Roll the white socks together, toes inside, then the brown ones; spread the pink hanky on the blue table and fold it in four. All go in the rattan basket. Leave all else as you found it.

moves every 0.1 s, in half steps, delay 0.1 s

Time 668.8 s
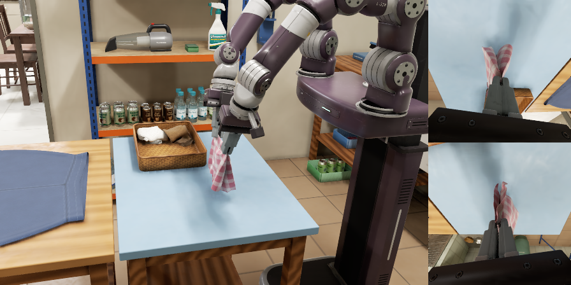C524 R507613513493593463595518525007e552513567 L512613494476593529405483475003e574512492

hold
hold
hold
hold
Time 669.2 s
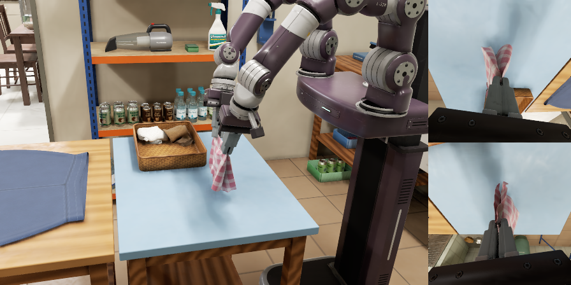C524 R507613513493593463595518525007e552513567 L512613494476593529405483475003e574512492

hold
hold
R500496504 L499496503
R497490506499500503500 L496490505499500503500
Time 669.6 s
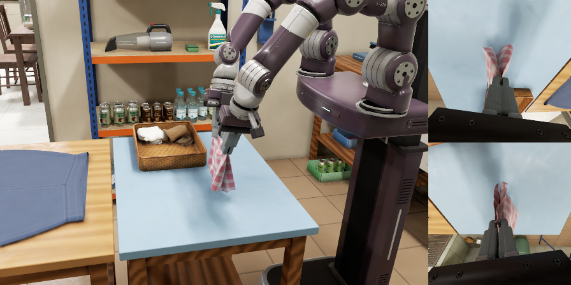C524 R507613513493593463595518525007e552513567 L512613494476593529405483475003e574512492

R485474515498500505500 L485474515498500505500
R473458526499500507500 L473456526498500508500
R462446539498500508500 L459446538499502510500
R453446547499500510500 L450446546498502513500
